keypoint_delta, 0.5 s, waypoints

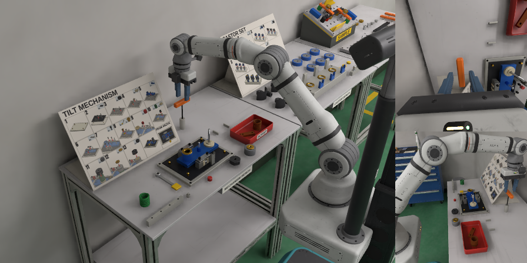R -62 922 1589, 0 100 0, 74 0 -68, 37. Camera 1081, 0 57 82, 100 0 0

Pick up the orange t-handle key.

R500576501501499499501499499
